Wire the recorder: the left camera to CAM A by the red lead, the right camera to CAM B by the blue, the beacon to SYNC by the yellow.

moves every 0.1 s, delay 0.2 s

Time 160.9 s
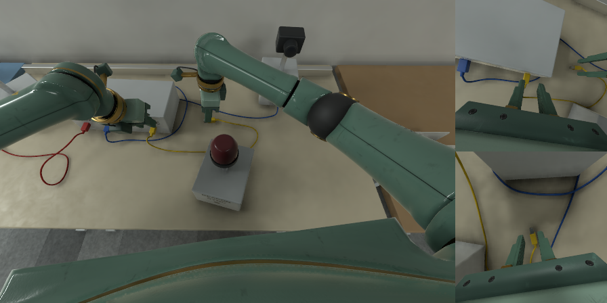C561 R484620347486599498488500599027e552572307 L444607329514592538599487494026e379560265

R498510498
hold
hold
hold
R500499500500500500473
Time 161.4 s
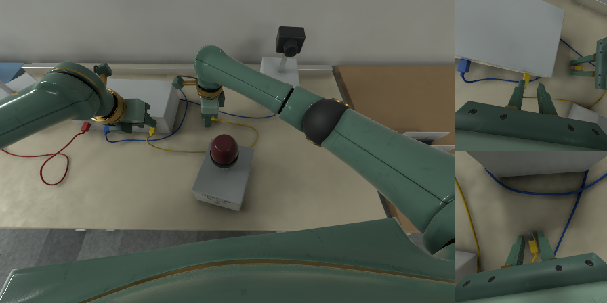C561 R483626347486599498488500599027e550574306 L444607330514592538599487494026e379560265

hold
hold
hold
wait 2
R500493499499503499500
R501486499498506499500
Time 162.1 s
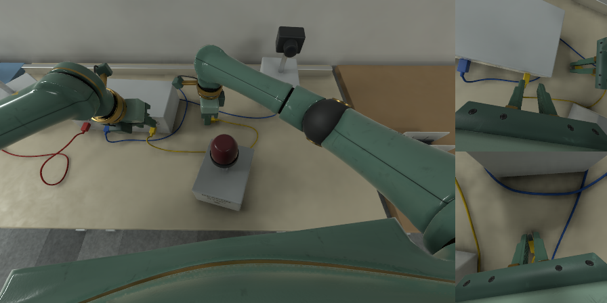C561 R483626347486599498488500599012e550574306 L444607330514592538599487494026e379560265

R501482499497509500500
R501482498496512500500
R501483498495514500500
R501485498494515500500
R501487498494515501500e501497502
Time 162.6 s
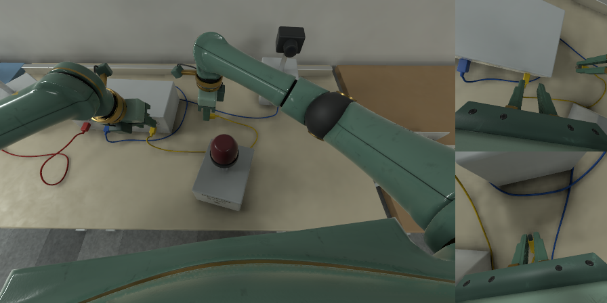C561 R483619346486599496504505600012e550571307 L444607330514592538599487494026e379560265

R501487499494515501500
R502489499494516502500
R503490499494516502500 L501499499500500499500
R503491499494516502500 L502497499500501498500
R503492499494515502500 L502495499500501496500
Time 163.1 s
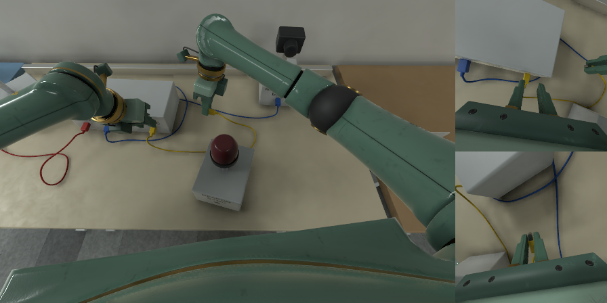C561 R484612346482598490532516594012e552568309 L444606329514592538599487494026e379560265

R502492499494515503500 L504492499499500494500
R502492498494515504500 L507490499498500492500
R503493499494515504500 L509488499498501490500
R502495499494515504500 L510487499498501489500
R501496499495515504500 L510487499499501489500
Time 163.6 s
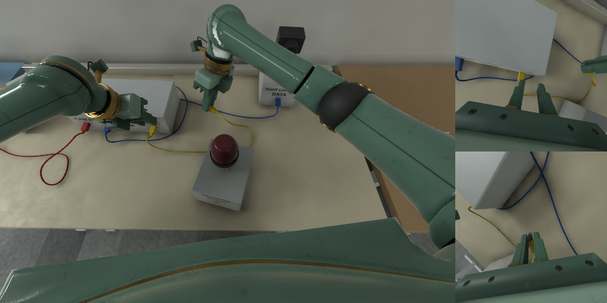C561 R485608345473595485555528579012e556567310 L447603329524590536597477493026e378559264

R501496499495515505500 L511489499499500489500
R501495500495515505500 L512490500499500489500
R500495500495515506500 L513490500499500489500
R500496499496515506500 L512490501499500489500
R499495499496515506500 L513490501499500489504
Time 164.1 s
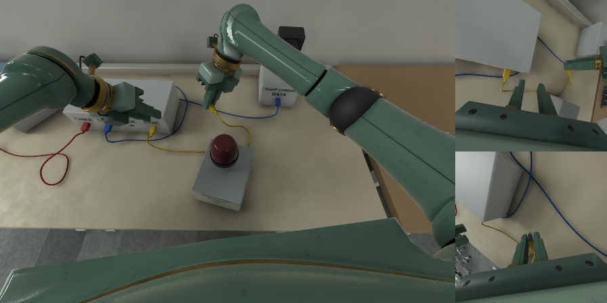C561 R486606345461591486572540557012e562569309 L453597329542584533590458493026e376559262

R500494500497515506500 L515490502499500489500
R500495500497515507500 L516492503499500489497
R500496500497515507500 L518493504500500489500
R499497500497515508500e510514490 L520494505500500489500
R499497501498515508500 L525495507500500490500
